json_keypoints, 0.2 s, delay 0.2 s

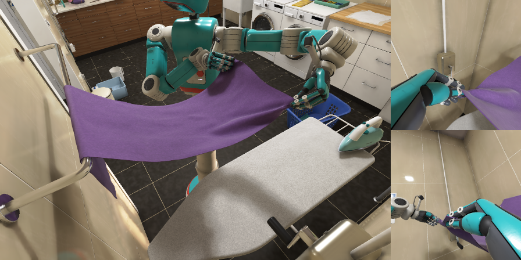R 258 175 1467, 30 95 -4, 77 -21 61, 0, tips 10 27 83, 17 34 83, 3 31 84, -8 28 81, -17 30 72. L 417 334 1464, 35 -74 -57, -90 -43 0, 0, tips 10 -29 83, 14 -36 84, 2 -29 83, -8 -29 81, -18 -30 72. Camera 816 242 1771, -65 -24 -72, -25 96 -9
{"right": {"points": [223.0, 60.3, 1472.8, 250.8, 176.9, 1461.3, 266.1, 172.7, 1473.5], "thumb": [9.9, 27.0, 83.2], "index": [16.8, 33.7, 83.2], "middle": [2.6, 30.5, 84.0], "ring": [-8.4, 28.4, 80.6], "little": [-17.4, 29.7, 72.3]}, "left": {"points": [375.5, 423.1, 1532.4, 408.3, 329.9, 1463.6, 426.4, 338.5, 1463.5], "thumb": [9.9, -29.3, 82.6], "index": [14.2, -36.1, 83.7], "middle": [1.8, -29.4, 83.3], "ring": [-8.3, -28.8, 80.6], "little": [-17.5, -30.0, 72.3]}}

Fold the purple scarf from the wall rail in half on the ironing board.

{"right": {"points": [211.5, 91.7, 1443.8, 219.2, 206.6, 1408.4, 235.0, 207.6, 1420.7], "thumb": [11.4, 42.4, 78.3], "index": [13.2, 24.5, 79.1], "middle": [3.2, 25.5, 81.3], "ring": [-8.3, 29.2, 80.2], "little": [-17.8, 30.1, 72.5]}, "left": {"points": [348.2, 446.9, 1495.4, 375.8, 362.5, 1414.0, 394.2, 371.1, 1413.9], "thumb": [11.0, -43.3, 77.8], "index": [13.2, -27.2, 80.5], "middle": [2.9, -25.9, 81.6], "ring": [-8.3, -29.6, 80.6], "little": [-17.5, -30.3, 72.2]}}
